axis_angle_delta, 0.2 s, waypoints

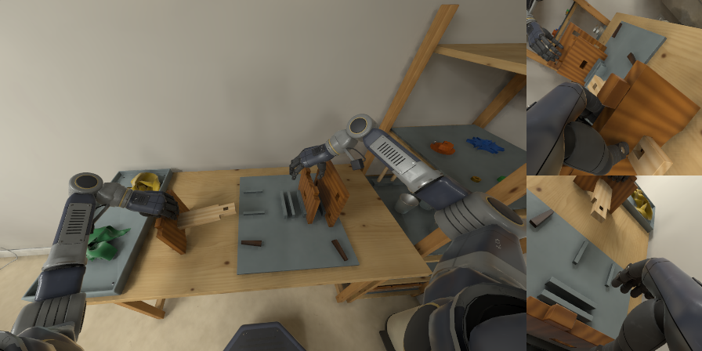R 564 -202 1046, 16 1 -99, 9 100 2, 80, tips 15 -1 124, 21 94 126, 4 94 126, -13 95 122, -27 96 107. L 483 293 964, 20 -25 -95, 17 96 -22, 12, tips 16 -33 124, 19 -61 127, 3 -58 125, -13 -54 121, -27 -54 110. Base. Camera 116 -7 1497, 72 -6 -69, -8 -100 0

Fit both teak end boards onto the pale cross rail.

right position: 0.4 -2.4 0.4; rotation: -0.25 -0.20 0.95 4.2; gripper: 7.9; thumb: 0.0 0.0 0.0; index: 0.0 0.0 0.0; middle: 0.0 0.0 0.0; ring: 0.0 0.0 0.0; little: 0.0 0.0 0.0
left position: 0.0 0.0 -0.2; rotation: 0.69 0.65 -0.31 0.4; gripper: 0.0; thumb: -0.1 -2.9 -1.2; index: 0.1 2.6 -1.1; middle: 0.1 0.5 -0.2; ring: 0.1 0.3 -0.1; little: 0.0 0.0 0.0
base: 0.0 0.0 0.0
